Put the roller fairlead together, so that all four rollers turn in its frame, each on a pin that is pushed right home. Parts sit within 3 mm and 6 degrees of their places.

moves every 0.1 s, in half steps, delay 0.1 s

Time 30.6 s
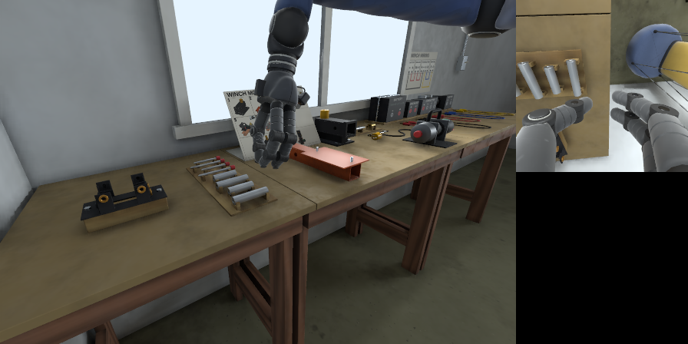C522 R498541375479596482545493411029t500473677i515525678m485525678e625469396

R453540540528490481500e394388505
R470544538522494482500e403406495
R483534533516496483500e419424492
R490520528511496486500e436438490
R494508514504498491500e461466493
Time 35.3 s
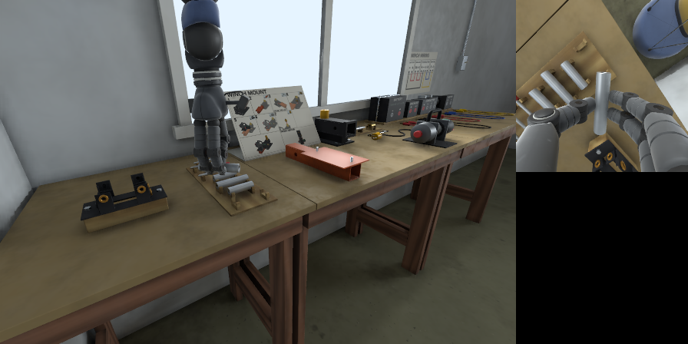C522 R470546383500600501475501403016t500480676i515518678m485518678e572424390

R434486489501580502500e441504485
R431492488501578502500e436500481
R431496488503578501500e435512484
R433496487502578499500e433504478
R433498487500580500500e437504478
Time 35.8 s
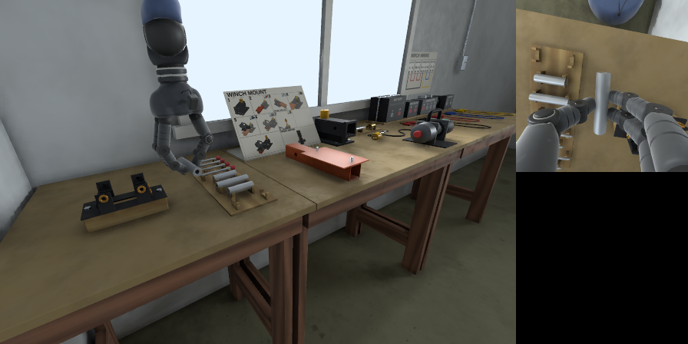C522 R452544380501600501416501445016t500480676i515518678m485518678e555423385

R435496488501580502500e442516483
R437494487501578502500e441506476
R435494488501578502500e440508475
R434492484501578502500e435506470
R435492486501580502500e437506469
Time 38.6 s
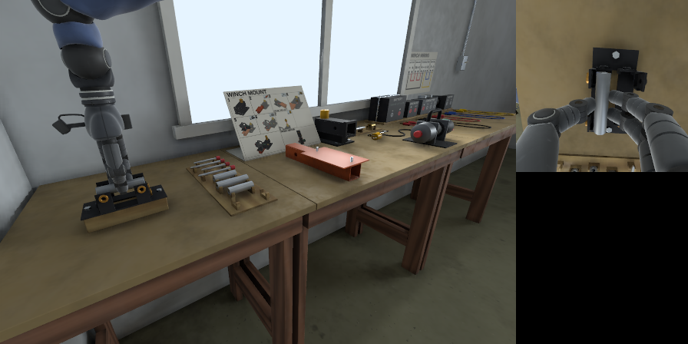C522 R414553375499600498448501585016t500480676i515518678m485518678e521439372

R501520497
R501520497
R501520497t500516494i500487495m500488495e495512498
R501512497t500506498i500496498m500496498
Rt500499500i500501500m500501500
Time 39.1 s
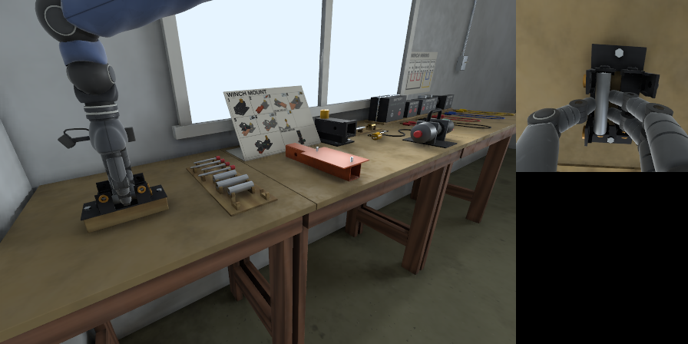C522 R414561375499600498448501585016t500480676i515518678m485518678e520443373

Rt500498500i500502500m500502500
Rt500497500i500503500m500503500
Rt500497500
hold
Ri500502500m500502500
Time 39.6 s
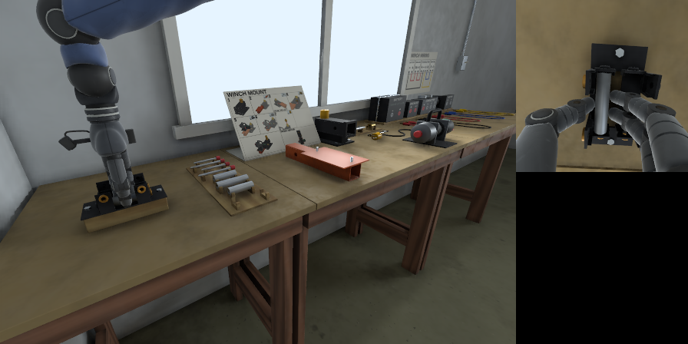C522 R415561375499600499448501585023t500476677i515522678m485522678e520442373

hold
hold
R501474497
R501448497
R501428497
R502424499500496500500t500499500i500501500m500501500
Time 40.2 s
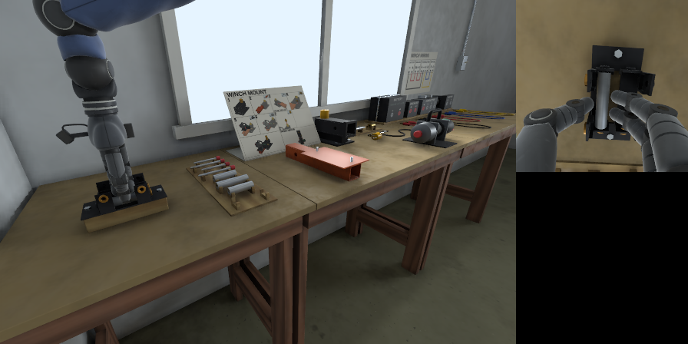C522 R415556375499600499448501585026t500475677i515524678m485523678e521440373

R518442509500472500500e510458497
R534468518502448499500m500501500e524456503
R544488525502432499500t500499500i500501500m500501500e534464510
R548498527501426502500e539470514
R553504529501424502500e541472515
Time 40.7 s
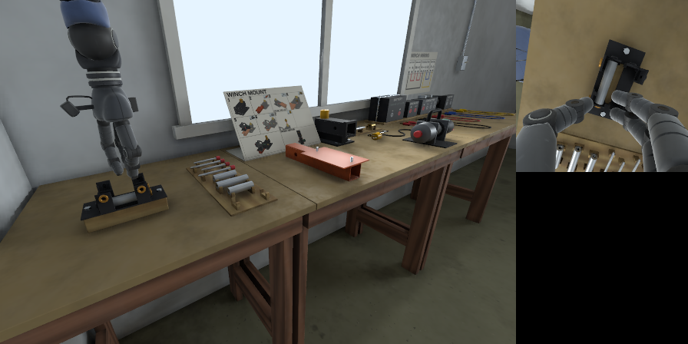C522 R421544378499600500423499564028t500474677i515525678m485524678e527428373

R553502529501424502500e543470514
R553502525500424500500e539474511
R553502525501424502500e539474511
R550506524501424502500e535474507
R549502526501424502500e531472504
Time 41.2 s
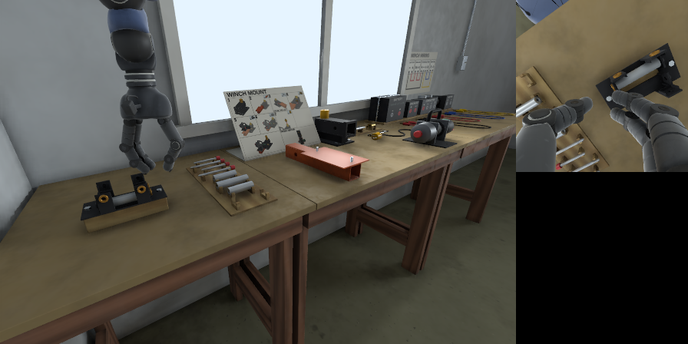C522 R436546387498600499400497491029t500474677i515525678m485525678e542417377

R549502525498424501500e528474502
R549502526498424501500e528474502
R550502528499424503500e525474501
R550500528499424503500e523472497
R550502528498426501500
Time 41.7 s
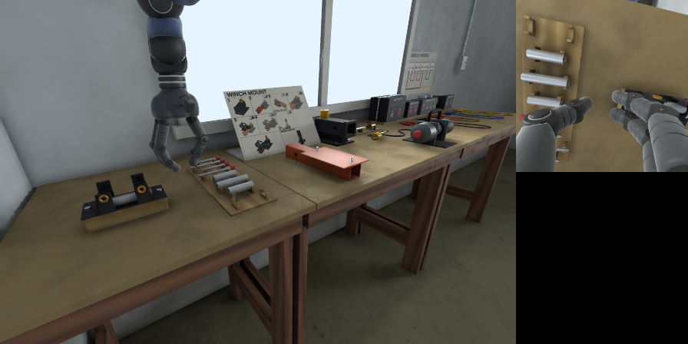C522 R449547394497600497426496433029t500474677i515525678m485525678e549410377

R551506525498424501500
R549504526500424500500
R549506526500424500500
R549508526498424501500e519506511
R551514525497424499500e536536531
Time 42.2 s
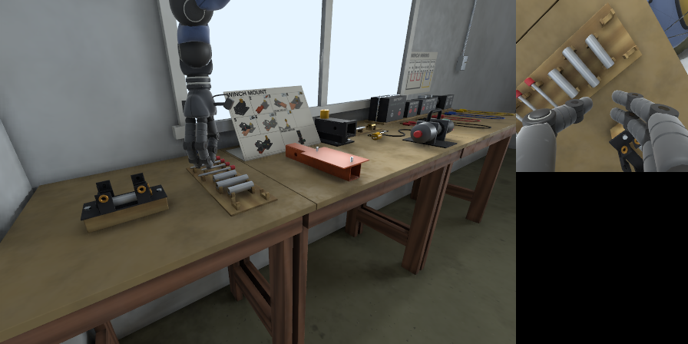C522 R464549403500600494494494400029t500474677i515525678m485525678e555403376

R549522526497426499500e538554539
R544528525500432500500e533558537
R531532518500450500500e523556531
R517530507499470498500e509550522
R504518500501486497500e499534512
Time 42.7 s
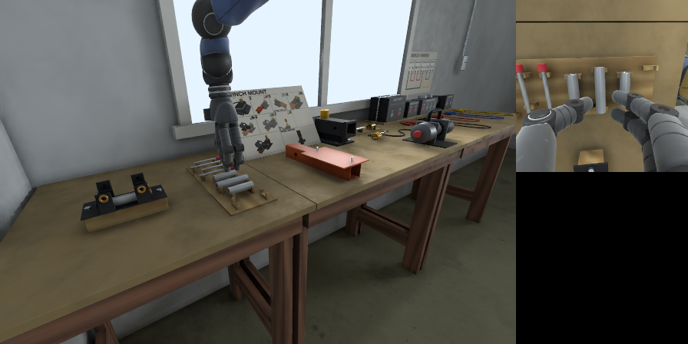C522 R475555409502600493547493412029t500474677i515525678m485525678e564413384

hold
hold
hold
R500514496e502532513
R498532496e506554521
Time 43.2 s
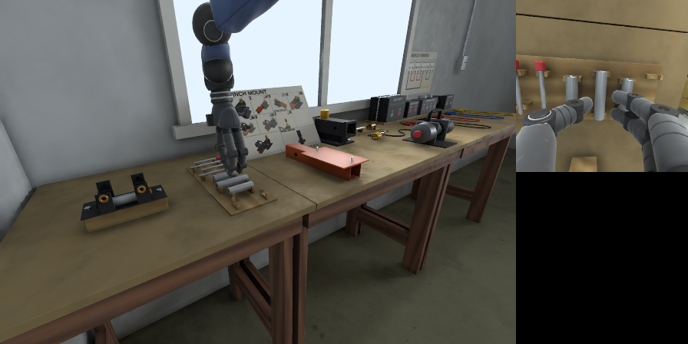C522 R475558410504600493552492415029t500474677i515525678m485525678e564417385

R499538498e500552518
R499532498
R497524495
R498518496t500504500i500495500m500496500
R499510498t500505500m500495500
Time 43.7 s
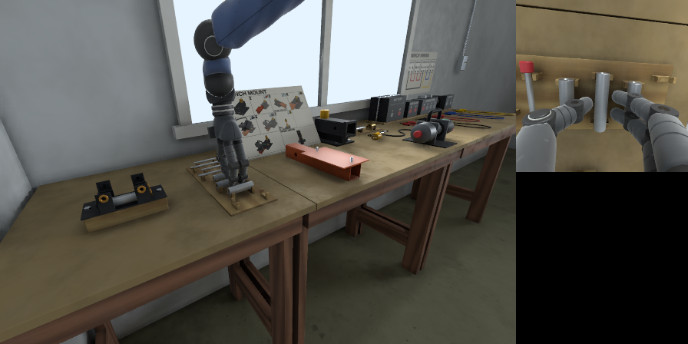C522 R475567410504600493552492415029t500474677i515525678m485525678e564427389

R501504497t500505500i500495500
Rt500505500i500495500m500495500
Rt500501500i500495500m500495500
Ri500499500m500499500
Rt500509497i500494498m500494498
Rt500518493i500488495m500489495
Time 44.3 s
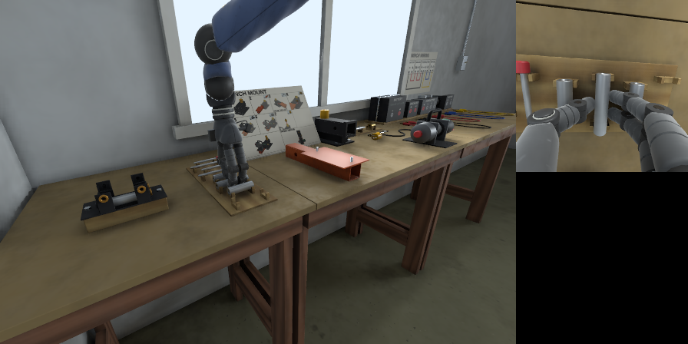C522 R476568410504600494552492415019t500478677i515519679m485519678e564427389

Rt500524489i500483492m500484493
Rt500522490i500483493
Rt500522490i500482493m500483494
R498488496
R498480496
R498470496
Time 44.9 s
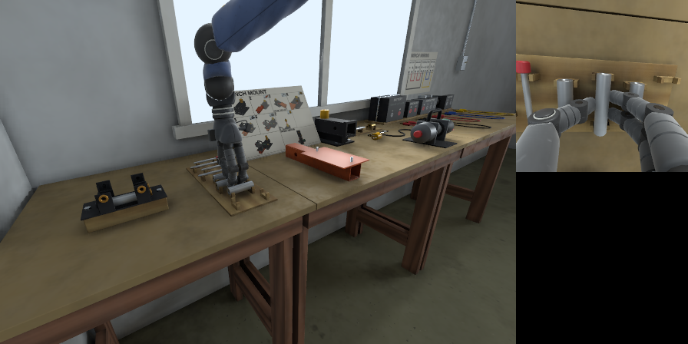C522 R475567410504600493552492415016t500480676i515519678m485519678e564427389

R499466498
R499462498
R499464498
R499476498
hold
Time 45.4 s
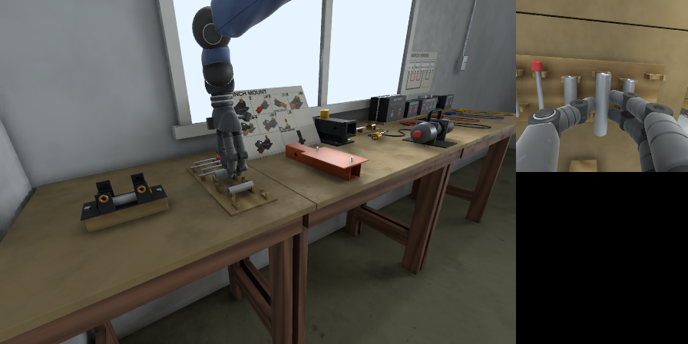C522 R475559410504600494552493415016t500480676i515519678m485519678e566422388

R499498498
hold
R496494497
R484478490
R465460484
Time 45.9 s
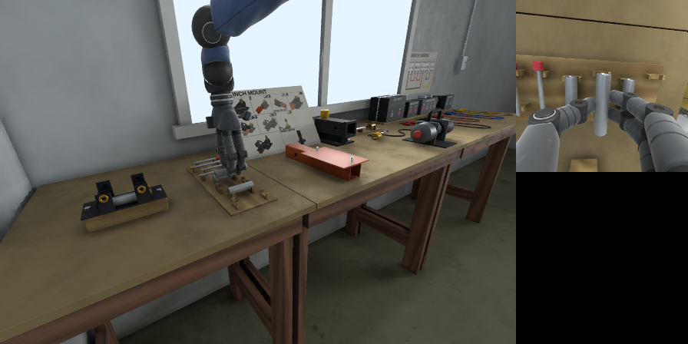C522 R475559410504600493552492415016t500480676i515519678m485519678e566422388

R443444477497500499500e451478478
R427440472
R413446466496500497500
R408460464
R402474462496500497500
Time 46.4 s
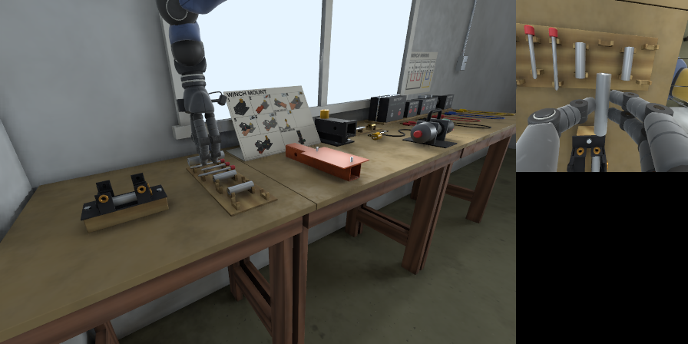C522 R457546403505599491552490415016t500480676i515519678m485519678e553416382

R402484458
R401490456497500499500e400522459
R400492459496500500500e398526454
R400494459496500500500e397528447
R400496459497500499500
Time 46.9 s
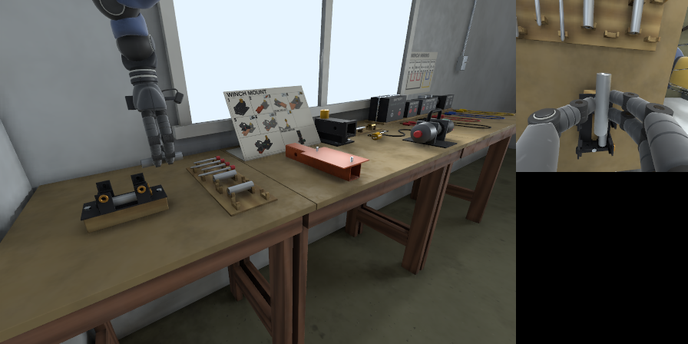C522 R431543393507599487551485416016t500480676i515519678m485519678e528420371

R405498459497500499500
R413502461497502499500
R440516475
R467524488500500500500
R490518498
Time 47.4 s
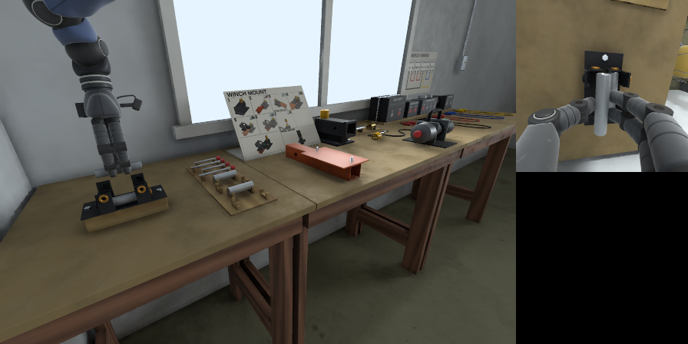C522 R410546384508598484551482416016t500480676i515519678m485519678e505428356

hold
hold
hold
hold
hold
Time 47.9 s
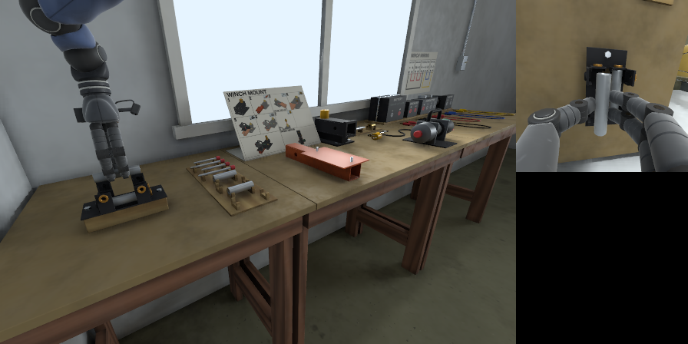C522 R409548384508598484551482416016t500480676i515519678m485519678e503431355

hold
R504496498
hold
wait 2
R502500499
R501506502501500502500
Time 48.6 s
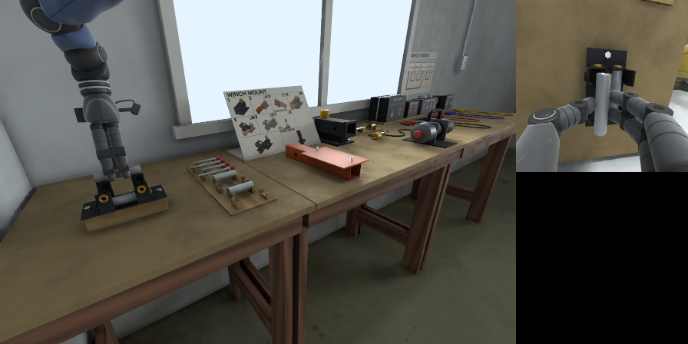C522 R409548384508598484551482416016t500480676i515519678m485519678e503431355

R502518499
R502526499t500521491m500482493
R504526498
R504522498
R504520498
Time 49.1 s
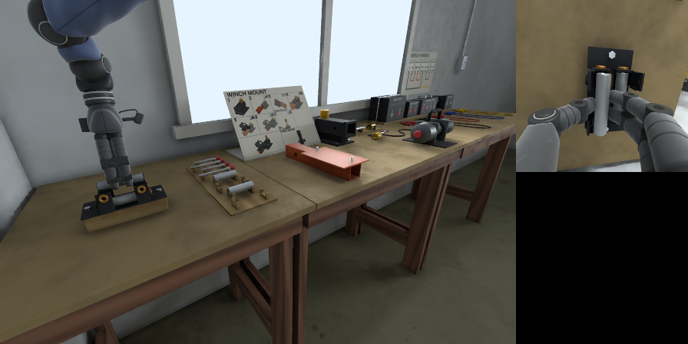C522 R409555385507599484551483416016t500480676i515518678m485518678e503435357

R501518497
R501518497
R501518497t500516494i500487496m500487495
R502510499t500506498i500495498m500495498
Rt500499500i500501500m500501500
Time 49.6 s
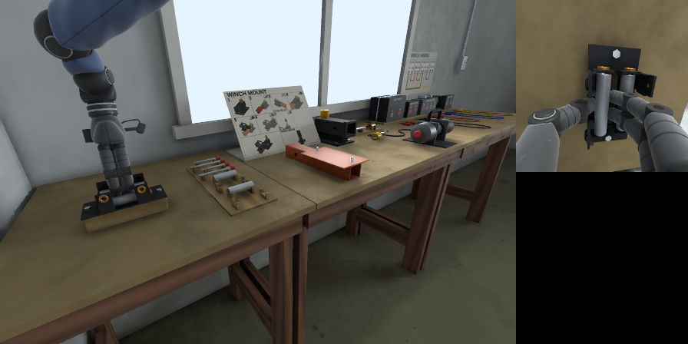C522 R409560385507599485551483416016t500480676i515519678m485519678e502439357

Rt500497500i500502500m500502500
Rt500496500i500502500m500502500
R501500497t500496500i500503499m500502499
Rm500502500
Rt500496501
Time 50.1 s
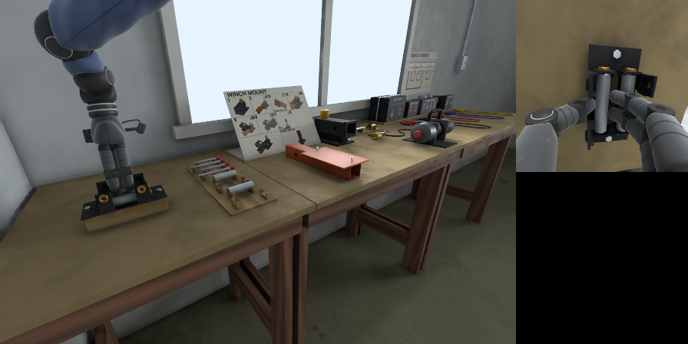C522 R409560385507599485551483416021t500478675i515522678m485522678e502439357

Rt500496501
Rt500495501i500502501m500501500
hold
Rt500497501i500502501
Rt500501500
R503494496t500502500i500503501m500502500
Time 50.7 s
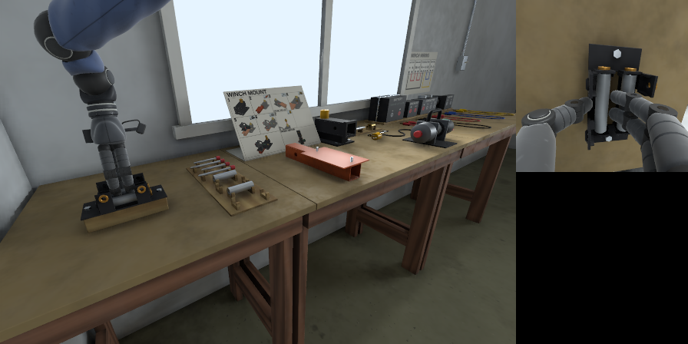C522 R409560385507599484551483416027t500473676i515522677m485523678e502439357

R503474496
R501450497
R504430498i500501500
R508424503t500503500i500495500m500496500
R524448530503500501500t500504500
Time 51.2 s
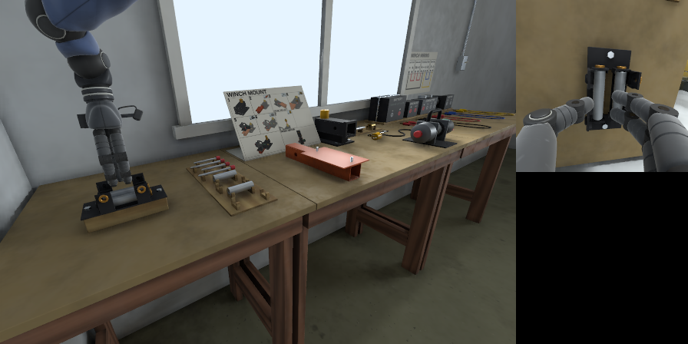C522 R409549385507599485551483416027t500475676i515525678m485524678e504433357

R541478562503500501500m500496500
R553502585504500503500t500505499i500496499m500497499
R554510592506500504500t500501500i500499499m500499500
R555510591506500504500
R556508588506500504500t500498501e532528535
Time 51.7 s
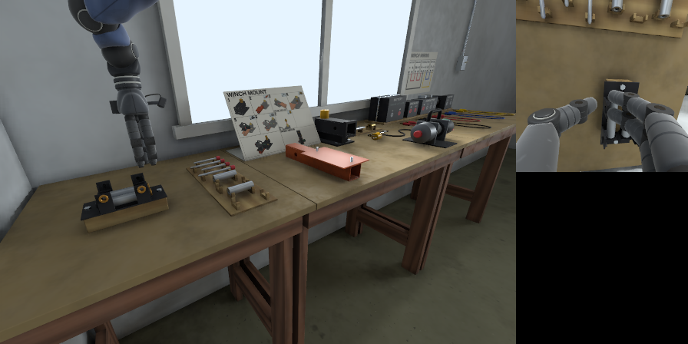C522 R420546404505599488552488415016t500480676i515519678m485520677e512429363

R558508587508500503500i500500501
R560512586508500503500
R558512587508500503500
R554512587508500503500e524536526
R553512585508500503500e519542524
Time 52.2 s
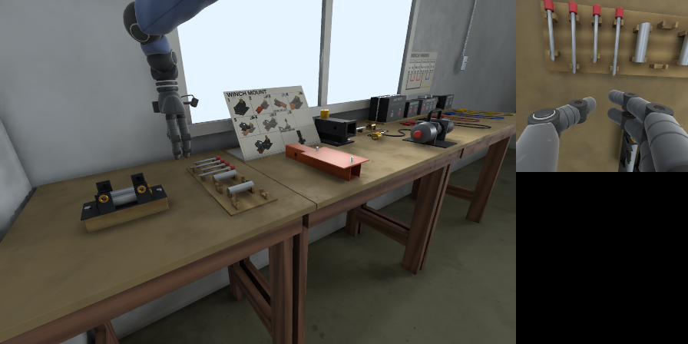C522 R435550428502600494552494415018t500479677i515519678m485520678e523432372

R554514587508500503500e517538520
R551516582e513540516
R546522573505500502500e508554516
R532526549505500502500e505556513
R519530528e499546507
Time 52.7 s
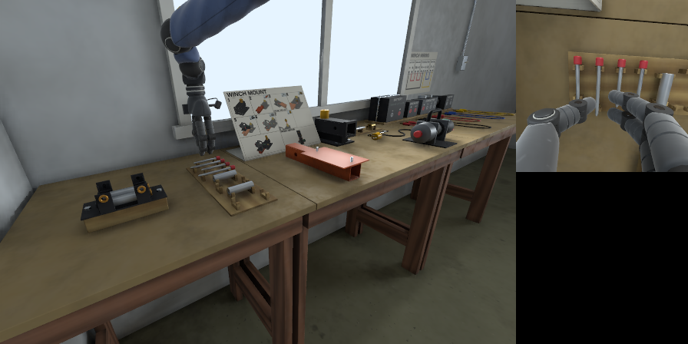C522 R448555451500600499552499415018t500479677i515519678m485520678e530441378

R508518512e490526498
Re488516495
hold
hold
hold
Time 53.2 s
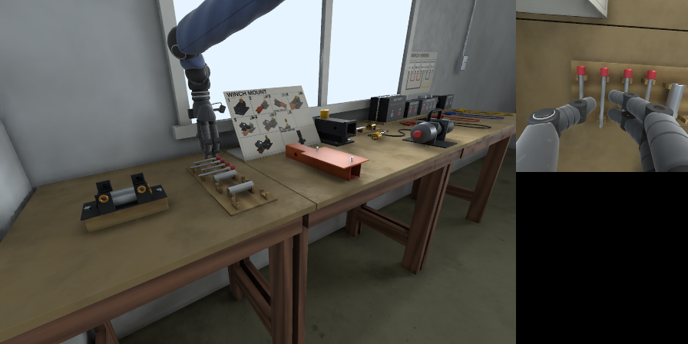C522 R450558453499600500552500415018t500479677i515519678m485520678e531445380

hold
hold
R497498495
hold
hold
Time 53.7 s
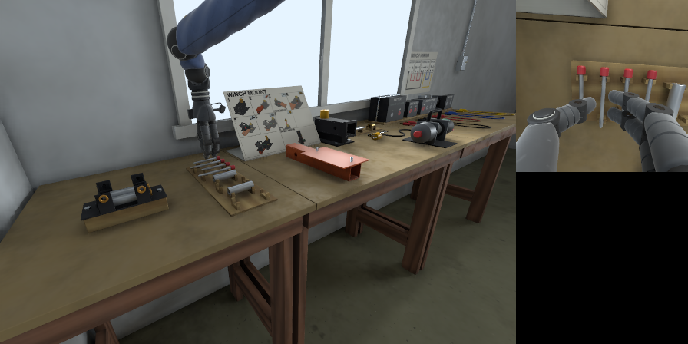C522 R450559453500600500552500415018t500479677i515519678m485520678e530445379

hold
hold
hold
hold
hold
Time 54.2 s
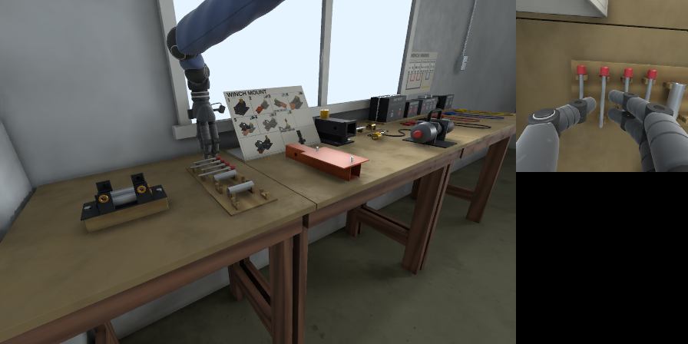C522 R450559453500600500552500415018t500479677i515519678m485520678e530445379

hold
hold
hold
hold
hold
